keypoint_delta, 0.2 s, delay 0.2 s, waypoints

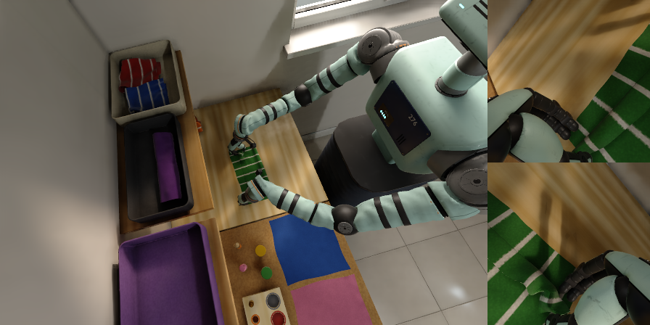R -81 935 464, 30 95 7, -93 30 -21, 26, tips 13 20 104, 18 59 106, 3 59 106. L -35 934 226, 30 95 6, 93 -31 19, 26, tips 13 -20 104, 18 -59 105, 3 -59 105. Base. Camera 955, -6 92 40, 100 7 0

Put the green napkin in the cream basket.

R498498500504499501496501499t500500500i500500500m500500500 L500498500504499501496501499t500500500i500500500m500501500 B500500500
